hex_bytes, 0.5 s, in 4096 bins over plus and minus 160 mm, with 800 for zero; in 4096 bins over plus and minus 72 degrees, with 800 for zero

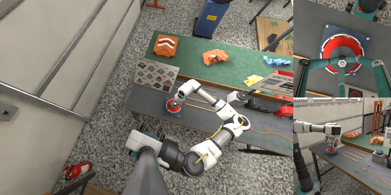R 264 997 339, 0 100 0, -87 0 50, 17, tips 0 -14 199, 13 8 199, -14 7 200. Base. Camera 1119, 0 93 37, 100 0 0

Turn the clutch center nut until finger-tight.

7FF8028037FF807225DBB8007C180482B81F8027DD81B805800800800
